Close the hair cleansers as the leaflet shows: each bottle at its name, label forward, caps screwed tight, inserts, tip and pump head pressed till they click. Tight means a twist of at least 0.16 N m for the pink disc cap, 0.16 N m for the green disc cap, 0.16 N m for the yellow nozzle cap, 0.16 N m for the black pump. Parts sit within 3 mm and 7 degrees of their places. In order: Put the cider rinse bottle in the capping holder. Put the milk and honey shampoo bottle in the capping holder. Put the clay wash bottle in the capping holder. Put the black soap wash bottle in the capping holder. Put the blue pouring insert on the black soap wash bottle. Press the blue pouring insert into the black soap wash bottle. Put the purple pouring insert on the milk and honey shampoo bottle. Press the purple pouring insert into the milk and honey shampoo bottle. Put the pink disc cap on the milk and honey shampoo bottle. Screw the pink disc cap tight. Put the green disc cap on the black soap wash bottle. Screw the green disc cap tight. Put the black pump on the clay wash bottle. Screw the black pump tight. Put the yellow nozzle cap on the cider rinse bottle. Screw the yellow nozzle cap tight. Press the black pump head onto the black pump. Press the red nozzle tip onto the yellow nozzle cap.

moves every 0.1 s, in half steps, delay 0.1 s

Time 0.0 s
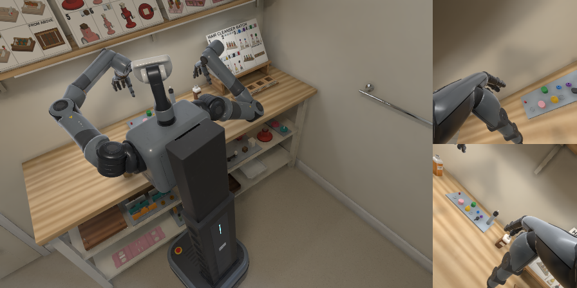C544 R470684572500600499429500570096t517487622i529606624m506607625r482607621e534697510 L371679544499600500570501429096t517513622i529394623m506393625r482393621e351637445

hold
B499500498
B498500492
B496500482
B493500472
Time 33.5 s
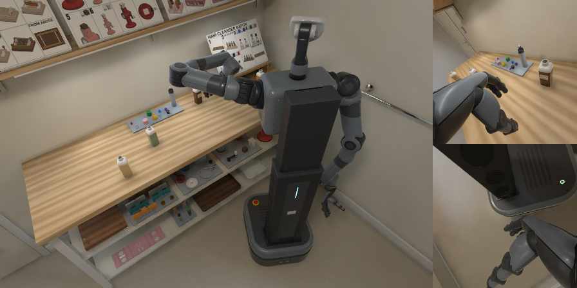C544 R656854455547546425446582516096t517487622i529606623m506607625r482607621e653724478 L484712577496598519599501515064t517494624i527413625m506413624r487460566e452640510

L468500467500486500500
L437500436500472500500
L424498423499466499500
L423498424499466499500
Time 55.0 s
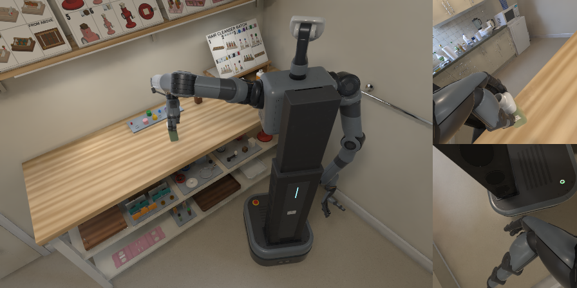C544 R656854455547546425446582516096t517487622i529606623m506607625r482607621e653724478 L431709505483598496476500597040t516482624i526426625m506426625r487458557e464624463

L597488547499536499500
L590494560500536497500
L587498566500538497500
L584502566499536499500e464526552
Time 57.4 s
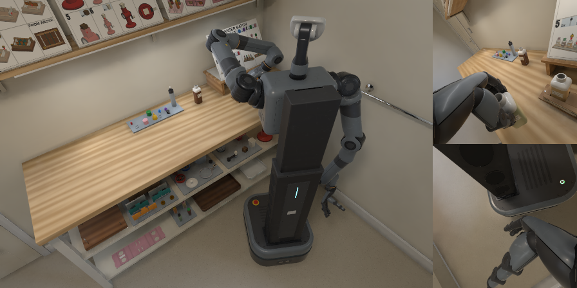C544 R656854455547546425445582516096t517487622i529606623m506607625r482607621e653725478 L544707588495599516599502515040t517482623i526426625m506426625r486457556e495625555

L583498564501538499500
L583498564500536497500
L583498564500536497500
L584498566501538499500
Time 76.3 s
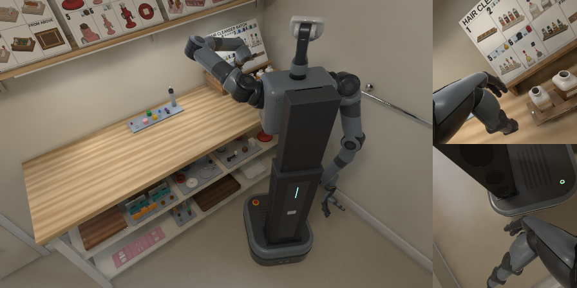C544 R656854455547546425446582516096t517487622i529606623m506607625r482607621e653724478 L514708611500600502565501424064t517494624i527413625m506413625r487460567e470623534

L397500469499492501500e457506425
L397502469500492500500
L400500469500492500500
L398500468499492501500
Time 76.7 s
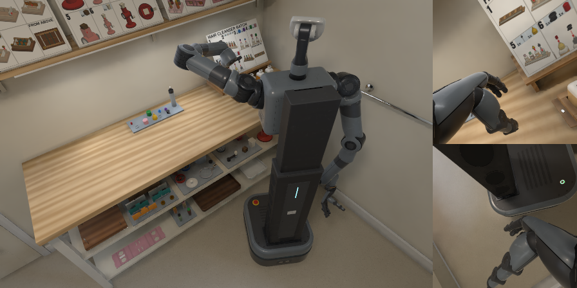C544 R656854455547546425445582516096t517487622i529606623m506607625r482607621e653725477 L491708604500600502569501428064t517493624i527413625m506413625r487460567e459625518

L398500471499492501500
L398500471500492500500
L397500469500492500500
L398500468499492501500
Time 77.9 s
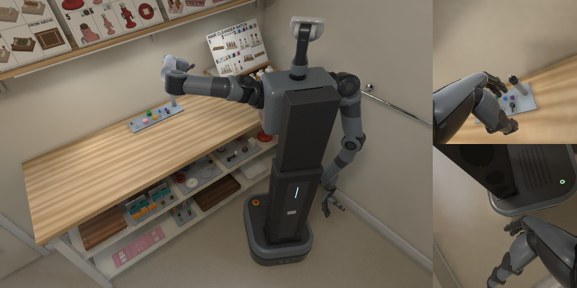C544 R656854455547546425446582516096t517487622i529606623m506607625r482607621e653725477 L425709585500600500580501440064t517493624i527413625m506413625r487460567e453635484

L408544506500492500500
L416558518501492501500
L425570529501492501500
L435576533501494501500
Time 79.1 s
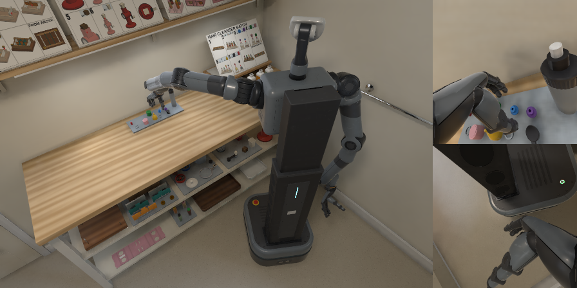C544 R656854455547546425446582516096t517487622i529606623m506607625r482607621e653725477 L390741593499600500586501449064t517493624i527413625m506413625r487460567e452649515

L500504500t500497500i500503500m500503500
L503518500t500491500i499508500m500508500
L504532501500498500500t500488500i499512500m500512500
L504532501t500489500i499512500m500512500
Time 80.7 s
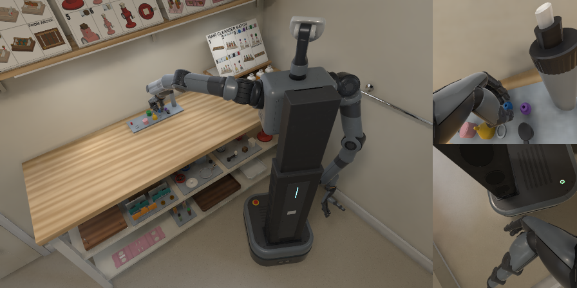C544 R656854455547546425446582516096t517487622i529606623m506607625r482607621e653725477 L390748593498600500587501450020t517472623i525436624m506436625r487460567e453653517

Lt499497500i500505500m500505500
Lt499497500m500505500
Lt500497500i500505500m500505500
L501496501t500501500i500505500m500501499
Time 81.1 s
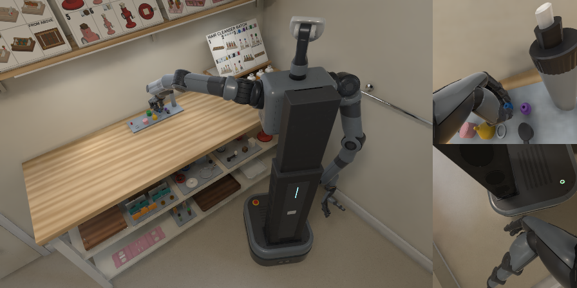C544 R656854455547546425446582516096t517487622i529606623m506607625r482607621e653725477 L390748593498600500587501450011t517469623i525441625m506442625r487460567e453653517

L501482501i500505500
L503462500t500497499i500501499m500502499
L510438501t501492498i500501499m500504499r500500498
L517424506t501491498r500500497e499450479
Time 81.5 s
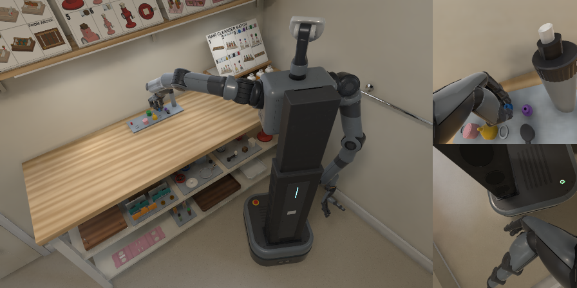C544 R656854455547546425446582516096t517487622i529606623m506607625r482607621e653725477 L390744593498600500587501450010t516470623i524445625m506443624r487460567e453650516

L514446503i500502499
L506482500i500503499m500505498r500500497
Lt501493499i500504499r500500497
Lr500500497
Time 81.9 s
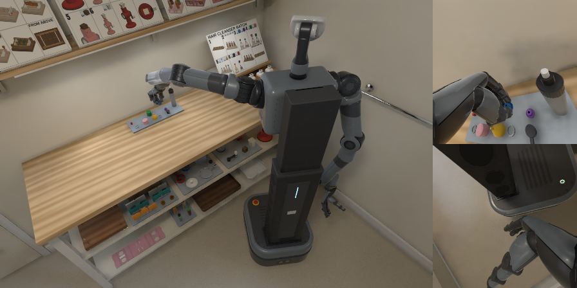C544 R656854455547546425446582516096t517487622i529606623m506607625r482607621e652724478 L393733593498600500587502450008t517468623i524444625m506444625r487460564e452643513

Lr500500497
Lt500492498i500504498m500506497r500500497
L503498500
Lr500499498
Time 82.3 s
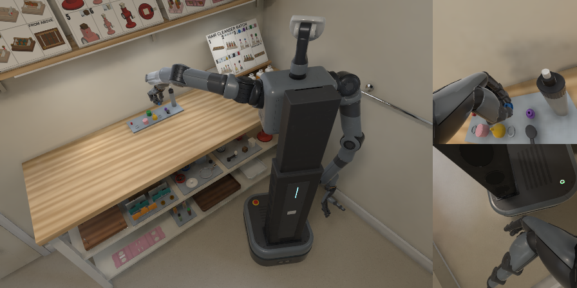C544 R656854455547546425446582516096t517487622i529606623m506607625r482607621e652724478 L393733594498600500587501450007t517468623i524444625m506444625r487460560e452643513

Li500504499r500499498
hold
Lr500499499
hold
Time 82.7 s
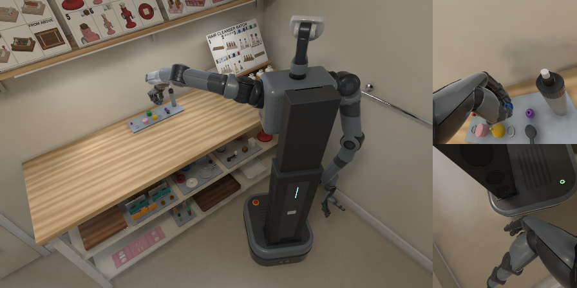C544 R656854455547546425446582516096t517487622i529606623m506607625r482607621e652724478 L393733594498600500587501450007t516467623i524444624m506444625r487459557e452643513

L511476503
L528438509
L542410514
L551400515
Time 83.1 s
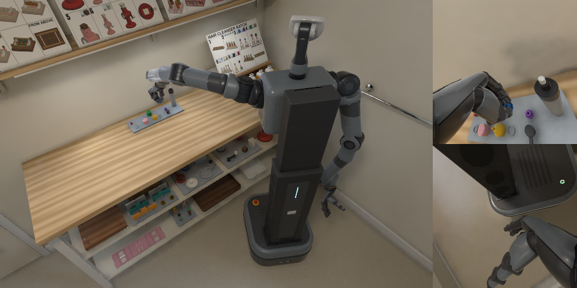C544 R656854455547546425446582516096t517487622i529606623m506607625r482607621e652724478 L395727595498600500587501450007t516467623i524444625m506444625r487458557e452640510

L558408516
L569420519
L582438523
L592458528
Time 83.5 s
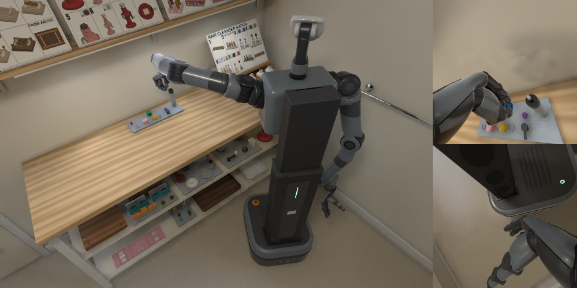C544 R656854455547546425446582516096t517487622i529606623m506607625r482607621e652724478 L408708598498600500587502450007t516467623i524444625m506444625r487458557e453633503

L599476529
L603490531e511484523
L603498531
L604500532
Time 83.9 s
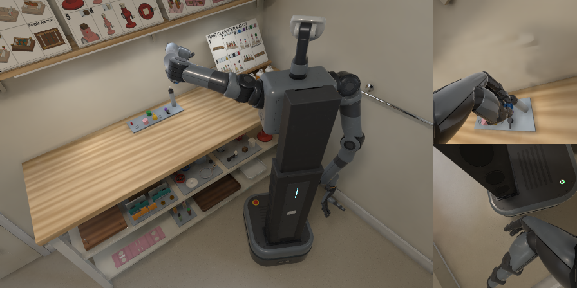C544 R656854455547546425446582516096t517487622i529606623m506607625r482607621e653724478 L428702604498600500587502450007t516467623i524444625m506444625r487458557e454630505

L603502531
L604502532
L604502532t502491498r500499499
L606502531
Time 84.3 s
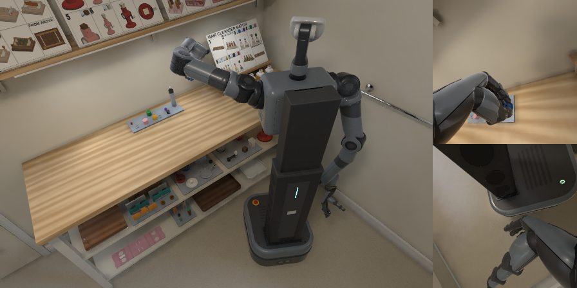C544 R656854455547546425446582516096t517487622i529606623m506607625r482607621e654725477 L451702611498600500587502450007t516467623i524444625m506444625r487458557e457628513

L606500528e531482557
L606500528
L604500529
L603500531
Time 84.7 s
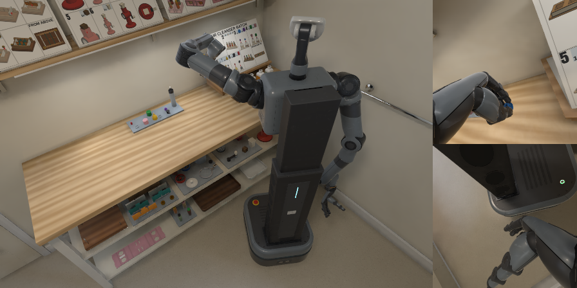C544 R656854455547546425446582516096t517487622i529606623m506607625r482607621e653725477 L473702617498600500587502450007t517467624i524444625m506444625r486457556e463624525

L603498531
L604500529
L603500531e559494560
L604500529
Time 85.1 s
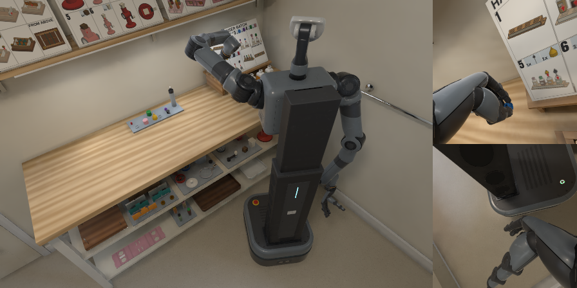C544 R656854455547546425446582516096t517487622i529606623m506607625r482607621e653725477 L496702623498600500587501450006t517467624i524444625m506444625r486457556e473624539

L602500529
L606502531
L603506531t500492497i500505498
L604510529
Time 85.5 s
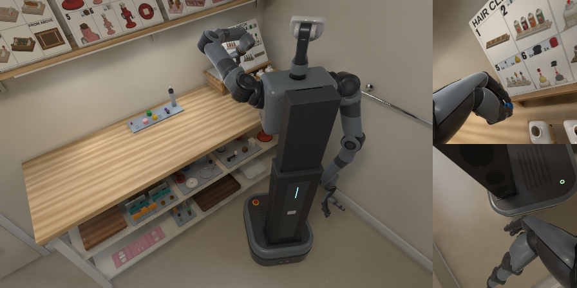C544 R656854455547546425446582516096t517487622i529606623m506607625r482607621e653724478 L518702630498600500587501450006t517467624i524444625m506444625r486457556e488624551

L602518529501502499500
L596528526
L576536520
L540540512
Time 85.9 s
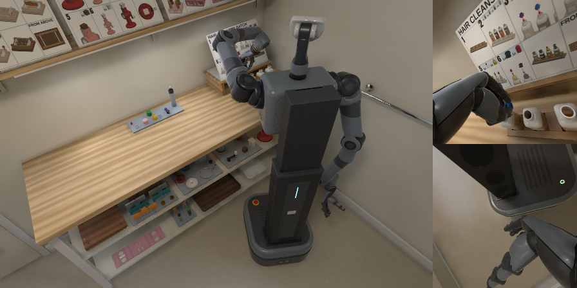C544 R656854455547546425445582516096t517487622i529606623m506607625r482607621e653724478 L538705636499600500586501450006t516467623i524444624m506444625r486457556e505630560

L513532504
L499516501
L497504500
hold
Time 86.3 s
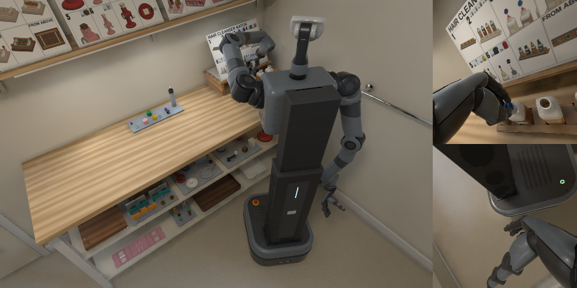C544 R656854455547546425446582516096t517487622i529606623m506607625r482607621e653724478 L546713638499600500586501450006t516467623i524444624m506444625r486457556e510634563

hold
hold
hold
L497500500
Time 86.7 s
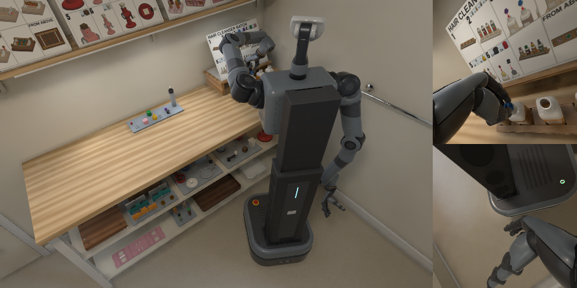C544 R656854455547546425445582516096t517487622i529606623m506607625r482607621e653724478 L546713638499600500586501449006t516467623i524444624m506444625r486457556e510634563

L497500500
hold
hold
L497504500501500504500
L496506499503500509500
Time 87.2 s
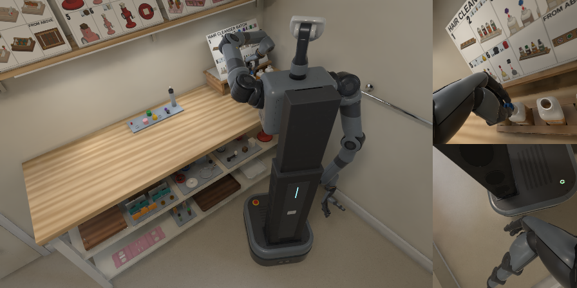C544 R656854455547546425446582516096t517487622i529606623m506607625r482607621e653724478 L545713638499600500586501449006t516467623i524444624m506444625r486457556e510634563

L496506499
L499508499500500503500
L500510500
L500512500
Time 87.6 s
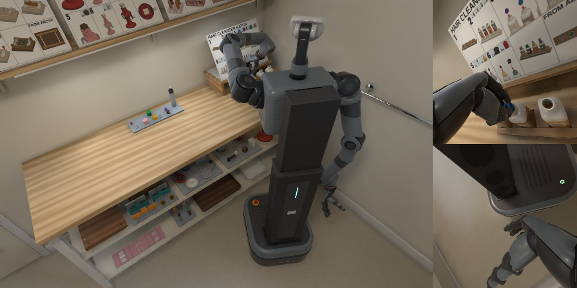C544 R656854455547546425445582516096t517487622i529606623m506607625r482607621e653724478 L544714638495600501586505450006t516467623i524444624m506444625r486457556e511635563

hold
hold
hold
Lt501496499i500502499m500503499
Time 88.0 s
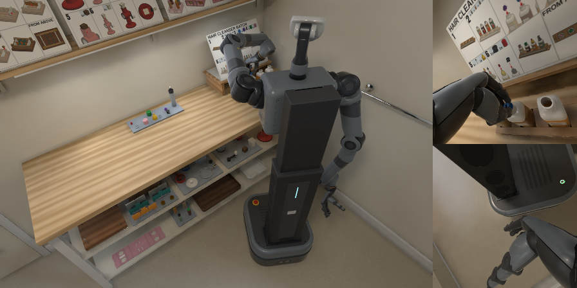C544 R656854455547546425446582516096t517487622i529606623m506607625r482607621e653724478 L544716638495600501586505450006t516467623i524444624m506445625r486457556e511636563

Lt500501500i500501500m500501500
Li500499500m500499500
Lt500501500i500498500m500498500
Lt500502500i500497500m500497500
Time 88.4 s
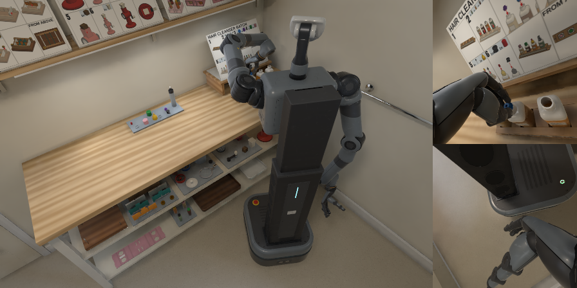C544 R656854455547546425446582516096t517487622i529606623m506607625r482607621e653724478 L544716638495600501586505450008t516469623i524443624m506444625r486457556e511635563

Lt500503500i500497500m500496500
Lt500507500i501492500m500490500r500502504
Lt500505500r500503506
Lt500502500r500502507
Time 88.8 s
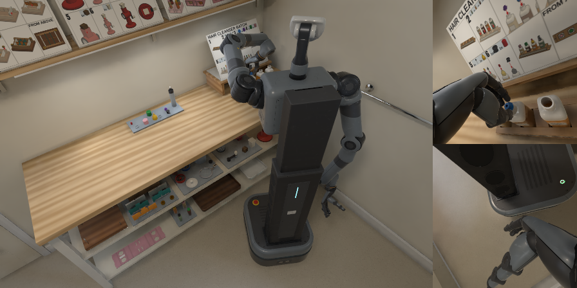C544 R656854455547546425446582516096t517487622i529606623m506607625r482607621e653724478 L544716638495600501586505450020t516473623i525437624m506437625r487458558e511635563

Lt501499500i500497500r500501506
L500498500r500500505
L500490500
L500484500500500497500
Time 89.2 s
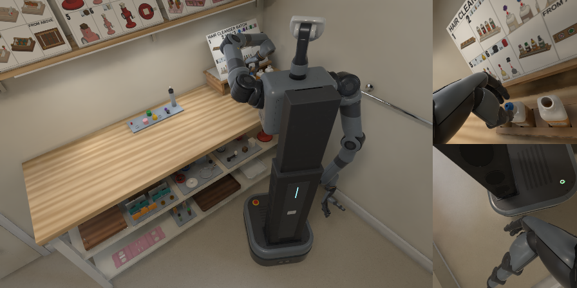C544 R656854455547546425446582516096t517487622i529606623m506607625r482607621e653724478 L544716638494600501586505450024t517474623i525433624m506433625r487460566e511635563

L503484500499500493500
L501488501499500493500
L501494501499500496500
hold
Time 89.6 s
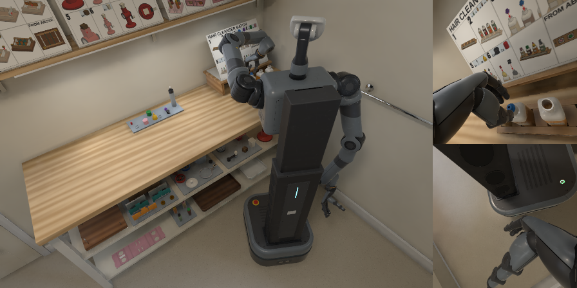C544 R656854455547546425446582516096t517487622i529606623m506607625r482607621e653724478 L545713638498600500586502450024t517474623i525433624m506433625r487460566e510634563

hold
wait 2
Lt500498500i500502500m500504499
Lt500496500i500504500m500506499
Lm500505500
